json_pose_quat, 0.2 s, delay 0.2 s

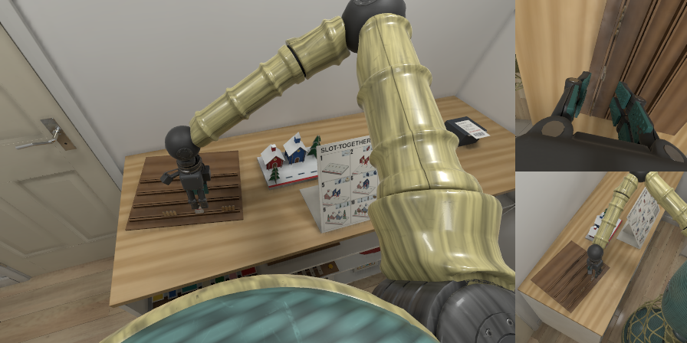R 606 -40 110, 0 0 -100, 95 -30 0, 45. Base. Head -24 49. Camera 122 -32 741, 61 -26 -75, -40 -92 0
{"arm": {"position": [0.606, -0.040, 0.110], "rotation": [0.002, -0.805, -0.593, -0.001], "gripper": 0.045}, "base": [0.000, 0.000, 0.000], "head": [-0.411, 0.847]}

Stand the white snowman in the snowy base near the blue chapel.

{"arm": {"position": [0.607, -0.040, 0.103], "rotation": [0.001, -0.806, -0.592, 0.000]}}
